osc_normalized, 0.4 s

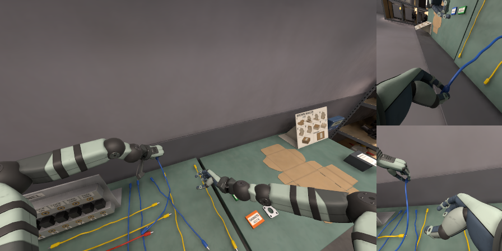R 480 0 1031, -15 83 -53, 98 18 0, 29, tips 12 11 105, 12 68 106, 5 37 62, -9 34 56. L 565 221 1083, 43 31 -85, -58 82 1, 3, tips 14 -28 104, 15 -49 105, 5 -38 53, -9 -37 47. Base. Camera 143 10 1593, 81 9 -58, 11 -99 0

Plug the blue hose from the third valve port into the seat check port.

[0.000, 0.000, 0.000, 0.000, 0.000, 0.000, 0.29, 0.000, 0.000, 0.000, 0.000, 0.000, 0.000, 0.000, 0.000, 0.000, 0.000, 0.000, 0.000, -0.151, 0.061, 0.153, 0.041, -0.086, -0.044, 1.00, 0.000, 0.000, 0.000, 0.000, 0.000, 0.000, 0.000, 0.000, 0.000, 0.000, 0.000, 0.000, 0.000, 0.000, 0.000]
